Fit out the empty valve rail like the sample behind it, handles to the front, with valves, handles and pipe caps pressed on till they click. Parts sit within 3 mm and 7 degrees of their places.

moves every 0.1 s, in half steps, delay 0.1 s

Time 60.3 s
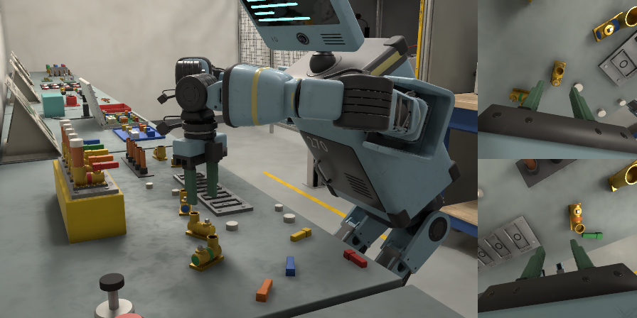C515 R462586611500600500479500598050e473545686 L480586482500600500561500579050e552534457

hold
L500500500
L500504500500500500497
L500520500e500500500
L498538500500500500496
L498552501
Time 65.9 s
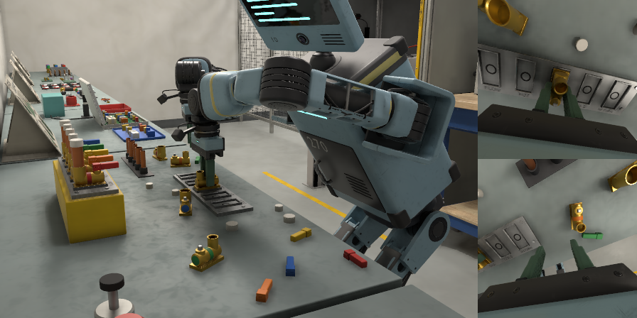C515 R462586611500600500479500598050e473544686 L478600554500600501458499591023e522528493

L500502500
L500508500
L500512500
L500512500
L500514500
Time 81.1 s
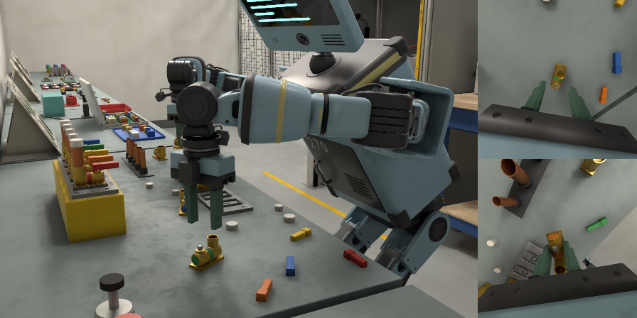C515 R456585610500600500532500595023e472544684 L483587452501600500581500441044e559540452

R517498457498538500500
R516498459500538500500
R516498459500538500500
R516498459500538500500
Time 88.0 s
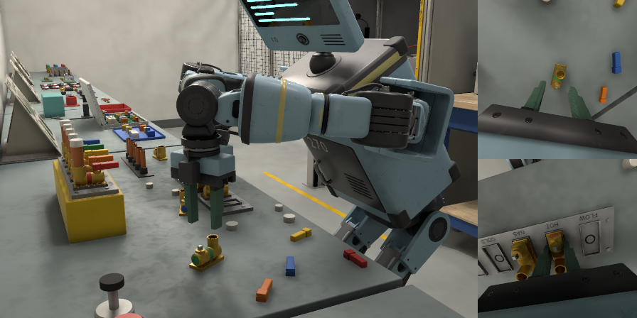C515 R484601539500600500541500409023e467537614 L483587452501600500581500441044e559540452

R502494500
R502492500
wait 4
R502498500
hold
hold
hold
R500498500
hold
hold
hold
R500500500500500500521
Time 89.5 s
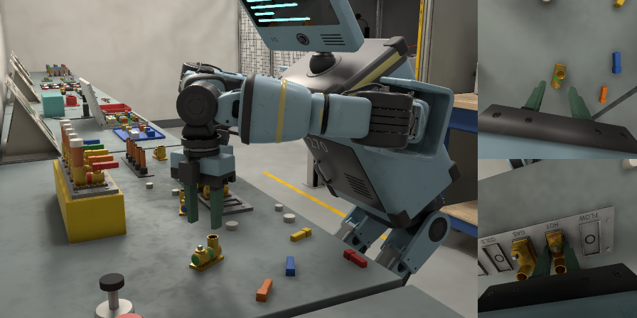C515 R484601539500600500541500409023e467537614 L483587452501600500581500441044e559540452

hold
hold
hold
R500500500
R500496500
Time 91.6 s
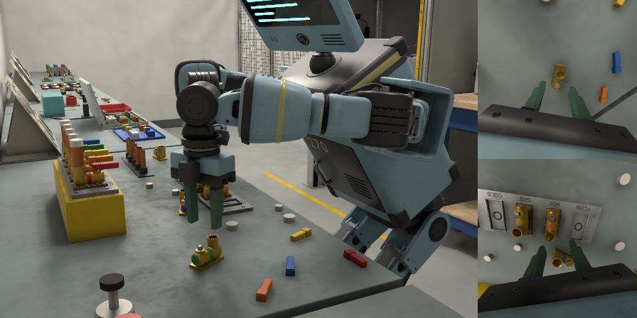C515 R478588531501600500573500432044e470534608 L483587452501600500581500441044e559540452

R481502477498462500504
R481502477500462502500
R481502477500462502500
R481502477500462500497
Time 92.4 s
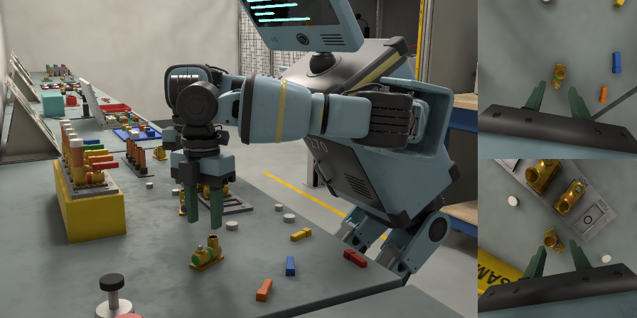C515 R469589522501600500599499484045e474538599 L483587452501600500581500441044e559540452

R491500487498466501500
R494502492498474500500
R495502497500482500500
R497500497500490500500
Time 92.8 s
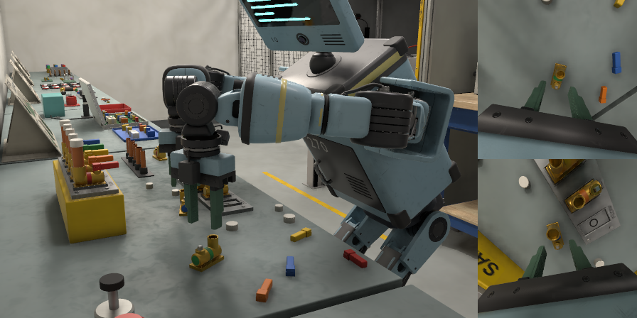C515 R467589519501600500600499507045e475539596 L483587452501600500581500441044e559540452

hold
hold
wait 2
R500528500
R500554500
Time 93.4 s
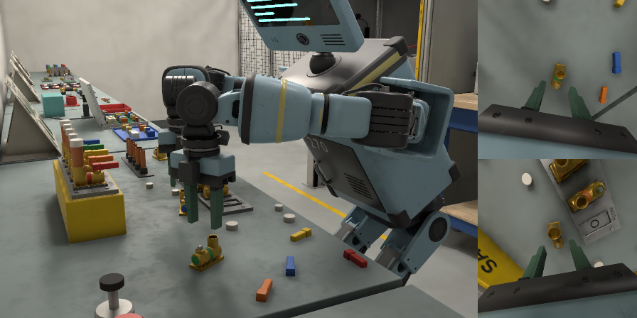C515 R467589519501600500600500510045e476539596 L483587452501600500581500441044e559540452

R500566500
R498560500500500502500
R498538500
hold
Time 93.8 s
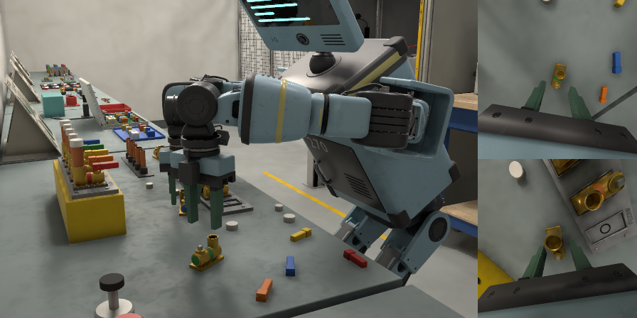C515 R467600519500600500600500510045e474546596 L483587452501600500581500441044e559540452

hold
R500498500500500500460
R500500500500500500460
R500500500500500500463
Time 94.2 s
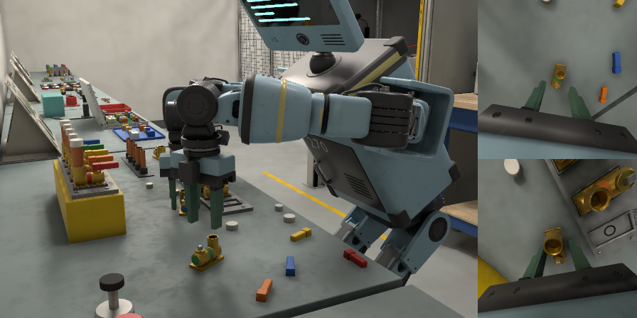C515 R467603519500600500600500510037e474547596 L483587452501600500581500441044e559540452

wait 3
R500498500
R500494500
R500488500
R500482500
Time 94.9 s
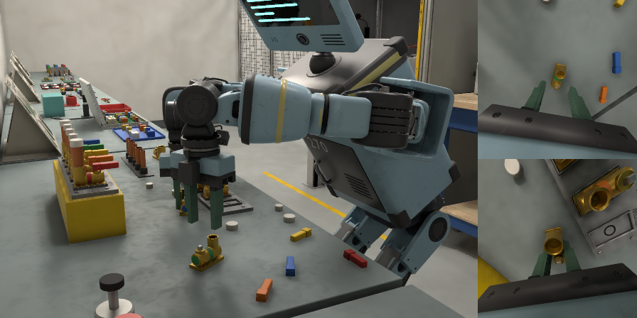C515 R467603519500600500600500510023e474547596 L483587452501600500581500441044e559540452

R500476500
R500470500
R500466500
R500462500502498500500
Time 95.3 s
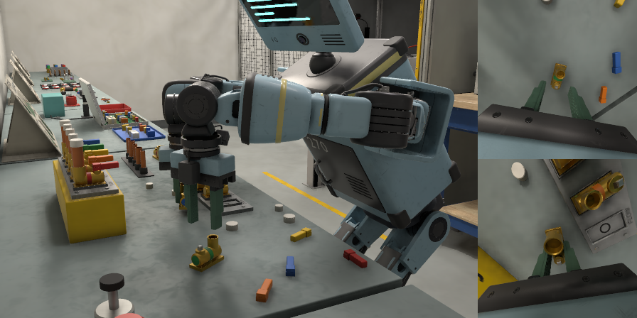C515 R467598519500600500600500510023e475544596 L483587452501600500581500441044e559540452

R501456504502492500500
R502454511500486500500
R498458524500476500500
R497468536500468498500
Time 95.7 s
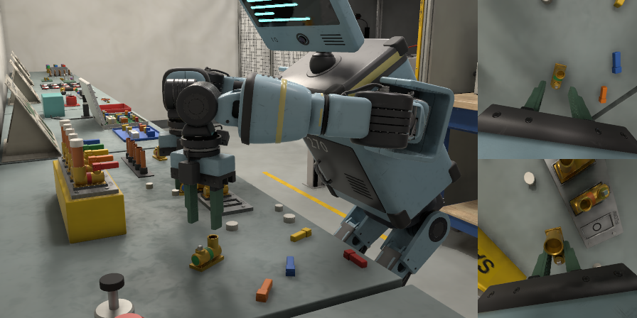C515 R467590520499600500599501515023e475540597 L483587452501600500581500441044e559540452

R499480545500466498500
R499490547500464500500e475492550
R498496549500462500500
R500498549500462498500
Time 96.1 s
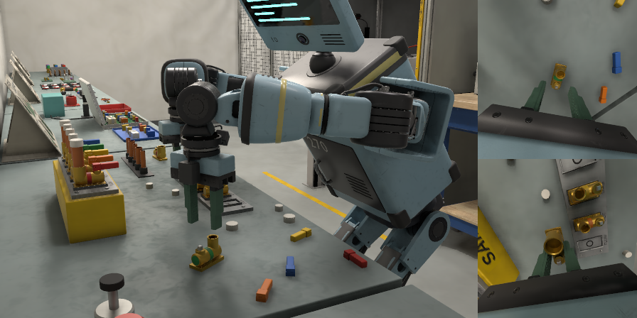C515 R466585529500600500592500540023e470537606 L483587452501600500581500441044e559539452

R500502549500464498500
R498498549500464500500
R498498551502464500500
R498498549502464500500
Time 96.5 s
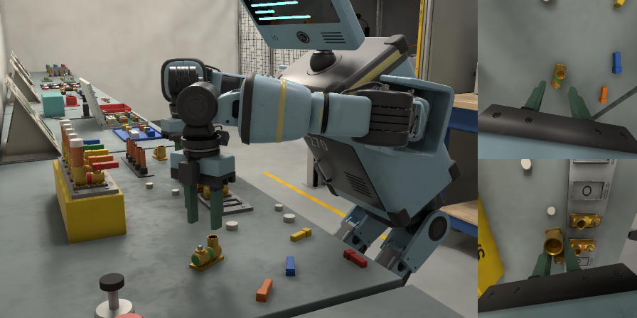C515 R466585540500600500577500564023e465538617 L483587452501600500581500441044e559539452

R498500549500462498500
R498500551500462498500e490500549
R498498551500464500500
R498496549500464500500
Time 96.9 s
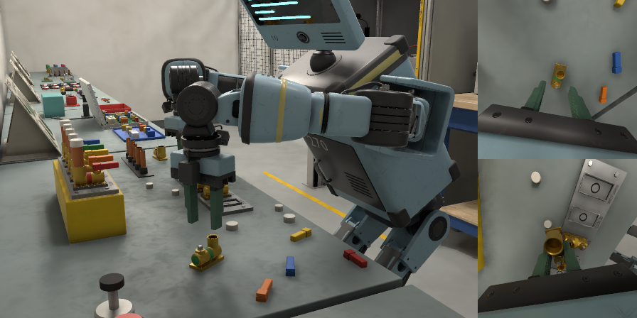C515 R465586551500600500556500583023e463538628 L483587452501600500581500441044e559539452

R498494549500464500500
R500498551502464500500
R500498549502462500500
R498498549500462500500
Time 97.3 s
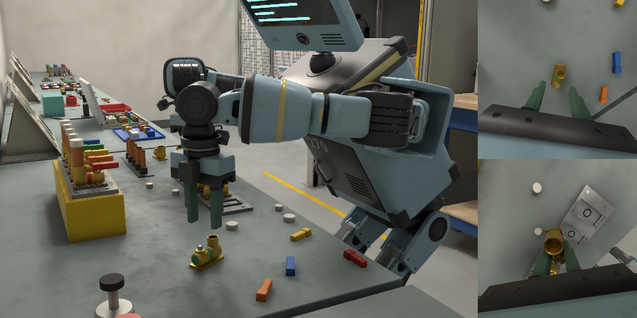C515 R465585562500600500531500595023e461539638 L483587452501600500581500441044e559540452

R498498549500464500500
R498498551500464498500
R498498549500464498500
R498500549500464500500e505502547
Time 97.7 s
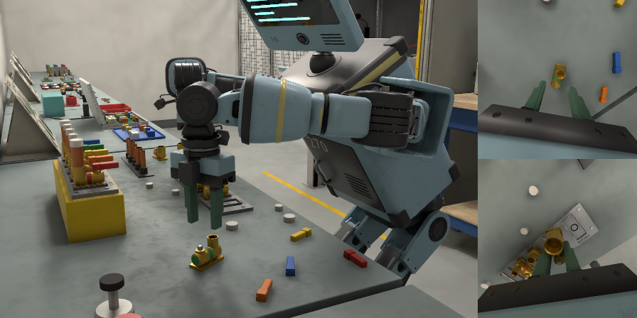C515 R465585571500600500506500600023e461541649 L483587452501600500581500441044e559540452

R499510545502462500500
R499518539500464500500
R500528527500468500500
R499532512500472500500
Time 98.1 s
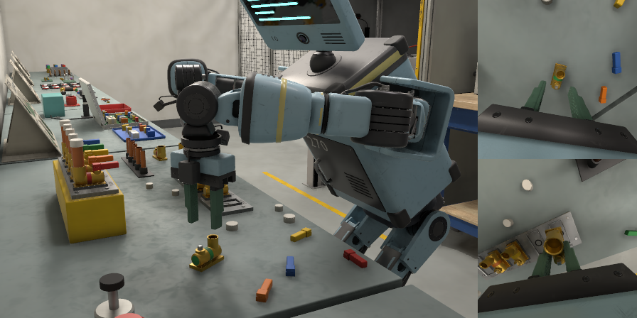C515 R465587582500600500478500598023e462543659 L483587452501600500581500441044e559539452

R499532504502480500500
R500528500500488500500
R502520499
R502516500
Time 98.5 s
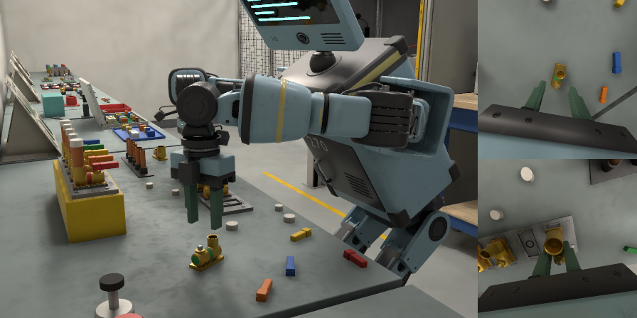C515 R464594584500600501460499592023e462547661 L483587452501600500581500441044e559539452

R500510502
R498506500
hold
R500498500
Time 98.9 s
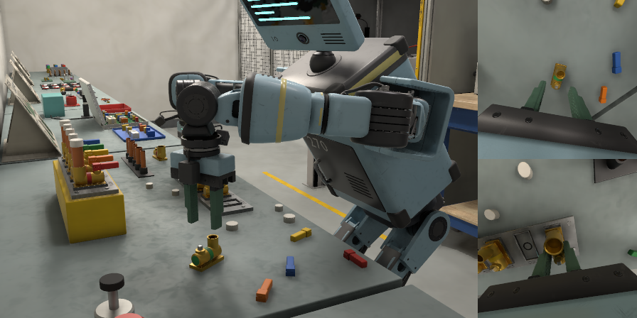C515 R464597584500600500459500591023e462549661 L483587452501600500581500441044e559539452

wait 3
R500500500
R500504498
R500506498
R500506500
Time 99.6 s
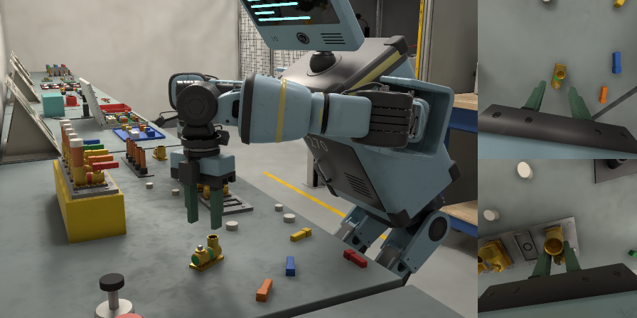C515 R464598584500600500459500591023e462549661 L483587452501600500581500441044e559539452

hold
hold
hold
R500500498
R500506500
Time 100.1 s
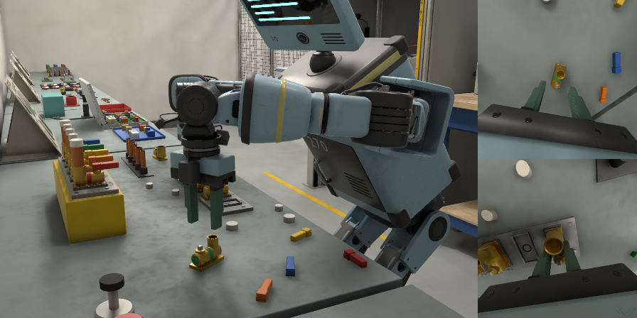C515 R464599584500600500459500591023e462550661 L483587452501600500581500441044e559539452

R500512500
R500512500
R500514502
R500510502
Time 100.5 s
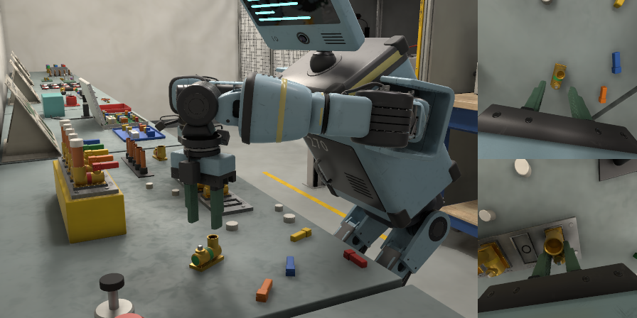C515 R464601584500600500459500591023e462551661 L483587452501600500581500441044e559539452

R500512502
R500514502
R500516502
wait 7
R498504501
R498506501
R500504502
R500502502
R500498502
R500494502
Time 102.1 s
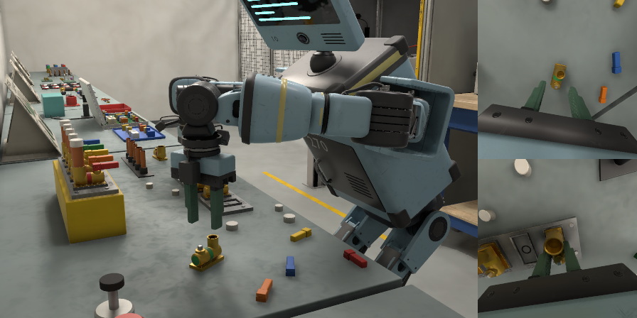C515 R464601584500600500459500591023e462551661 L483587452501600500581500441044e559539452

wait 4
R500492502
hold
hold
R500498500500500500500
hold
hold
hold
R500500500500500500521
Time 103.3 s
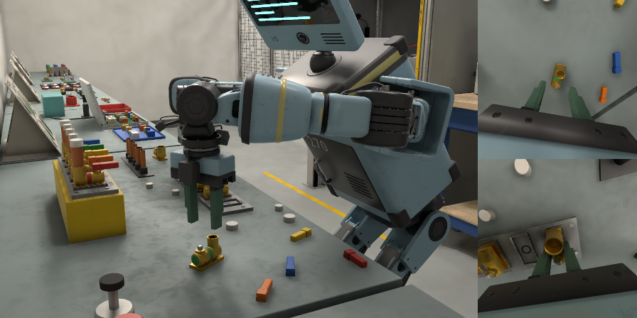C515 R464601584500600500459500591023e462551661 L483587452501600500581500441044e559539452

hold
hold
hold
R500498500
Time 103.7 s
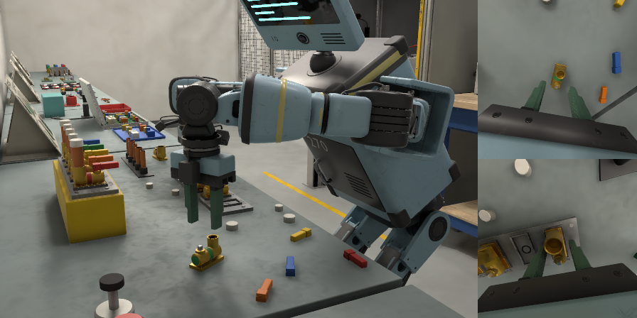C515 R464601584500600500459500591044e462551661 L483587452501600500581500441044e559539452

R500492502
R500482502
R500474500
R500468500
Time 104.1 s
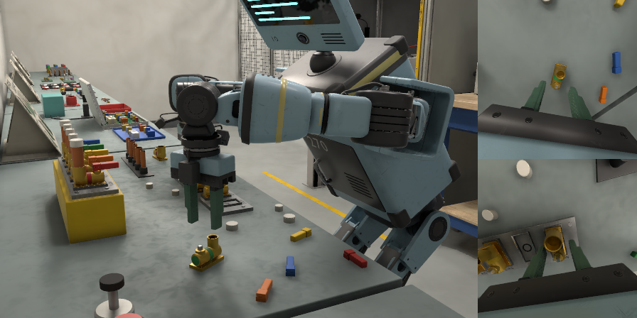C515 R464599584500600500459500591044e462550661 L483587452501600500581500441044e559539452

R500460502
R496454509502502500500
R486454523502506500500
R478464540500512500500
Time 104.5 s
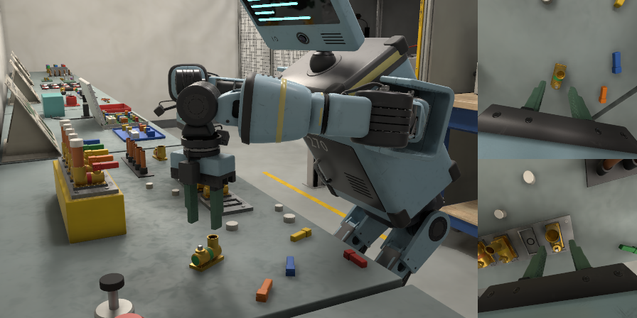C515 R464590585500600500460500592044e463546661 L483587452501600500581500441044e559539452

R471478553500522500500
R469492560500530500500
R466498562500534500500e521498557
R466500562500536500500
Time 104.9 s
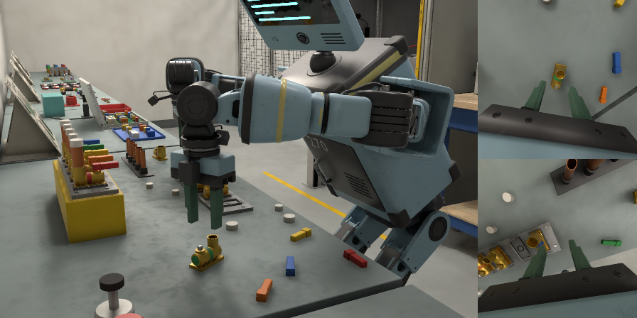C515 R457585597500600500478500597044e466545671 L483587452501600500581500441044e559539452

R467500560500536500500
R469502560500536500500
R467500560502536500500
R467500560502536500500
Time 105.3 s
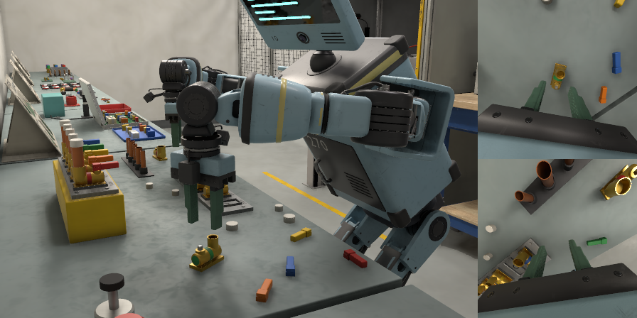C515 R451585609500600500502500600044e471546682 L483587452501600500581500441044e559539452

R469500560500536502500
R468500562500536502500
R466498562500536500500
R467500560500536500504e521496530
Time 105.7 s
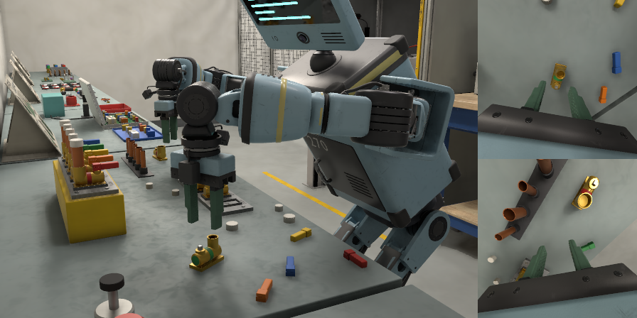C515 R443585624500600500532500595044e476547690 L483587452501600500581500441044e559539452

R467500560500536500500
R467498560500536500497
R469500560502536500500
R471502559502536500500
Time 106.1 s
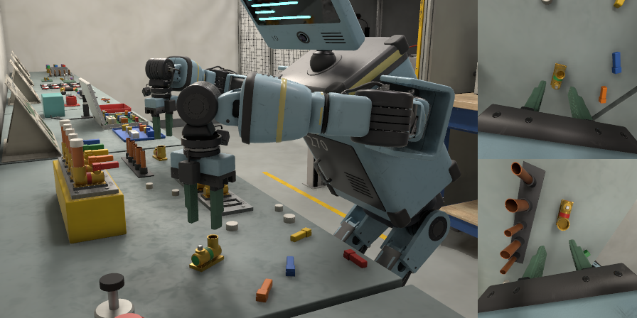C515 R437585635500600500554500584045e481547697 L483587452501600500581500441044e559539452

R473502553500536500500
R477506542500536500500
R485514527500534500500
R492520515500530502500
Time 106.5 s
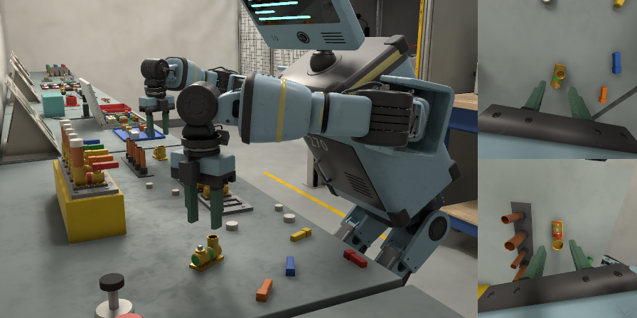C515 R431585647500600500575500566045e484548700 L483587452501600500581500441044e559539452

R497516505501522502500
R500510500502514500500
hold
hold
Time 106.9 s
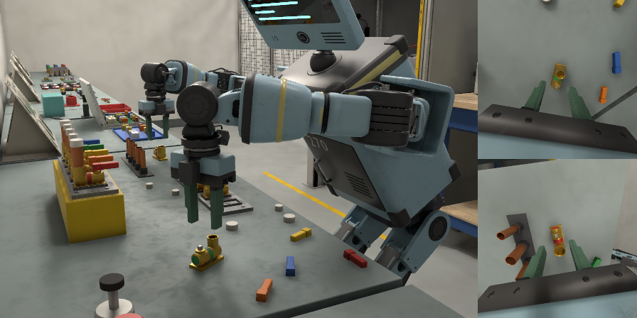C515 R430589649500600501586500552045e485549701 L483587452501600500581500441044e559539452

hold
R500500500
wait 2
L500518500500502502500
L500538498
L501554496500502500500
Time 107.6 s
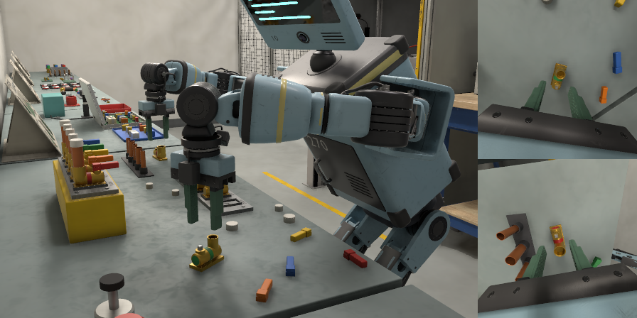C515 R430589649500600501585500552045e485549701 L483588452500600500580500440044e560540452

L501560496500502500500
L500556498
L500544498
L500526500
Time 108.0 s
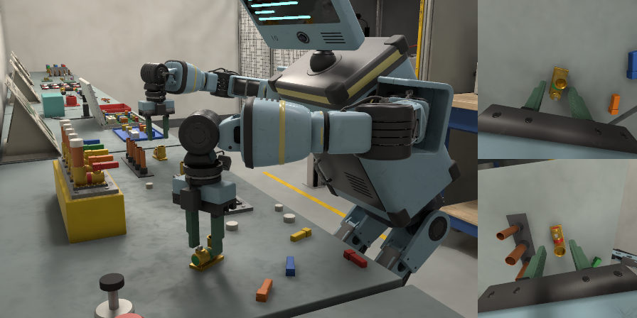C515 R430589649500600501585500552045e485549701 L483599451500600500580500440044e560545451

hold
hold
L500500500500502500460
L500500500500502500460
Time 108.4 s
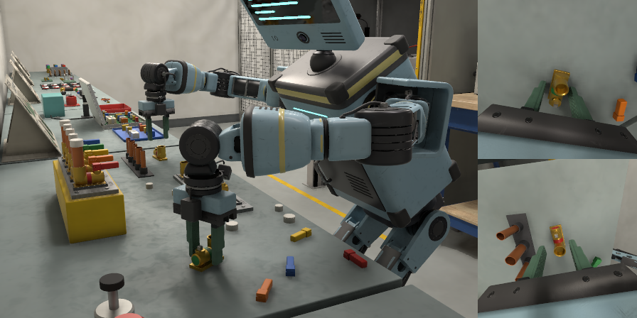C515 R430589649500600501585500552045e485549701 L483603451500600500580500439044e560546451

L500500500500500500460
L500500500500500500470
hold
hold
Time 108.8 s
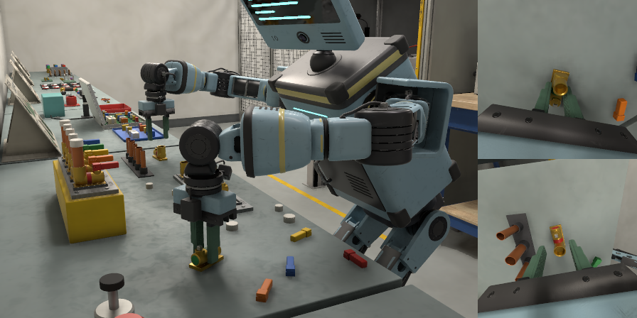C515 R430589649500600501585500552045e485549701 L483603451500600500579500439023e560547451

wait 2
L500498500
L500494500
L500488498
L500482498
L500478500
L500472502
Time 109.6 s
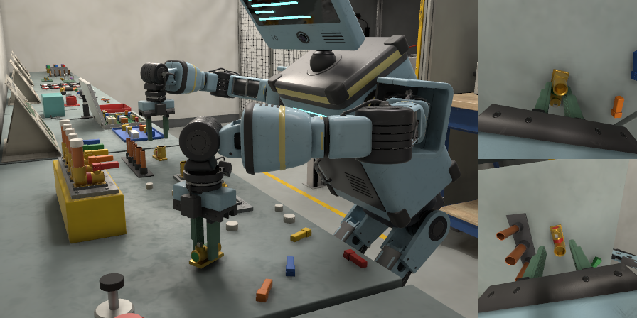C515 R430589649500600501585500552045e485549701 L483601451500600500579500439023e560546451

L500468500
L500466500
L500462502500498500500
L499456506500494500500
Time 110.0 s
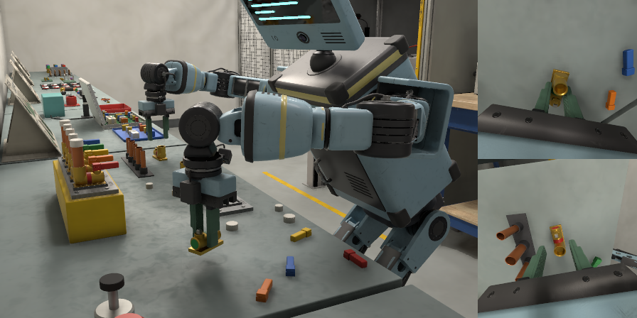C515 R430589649500600501585500552045e485549701 L483595451500600500579500439023e560544451

L498454516500488500500
L499458529500484500500
L496470542500476500500
L493484554500468500500e490486508
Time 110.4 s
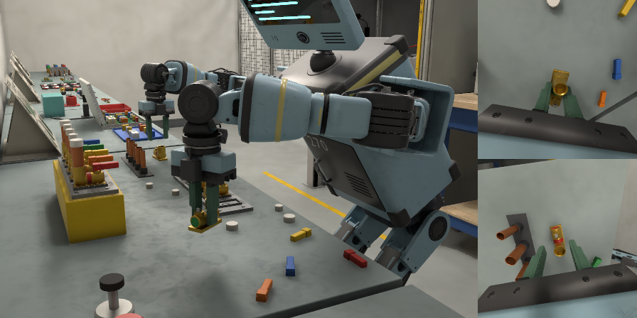C515 R430589649500600501585500552045e485549701 L483585456499600500585500447023e560540452

L492494560500466500500
L493494560500464500500
L495496561502462500500
L493498560502462500500
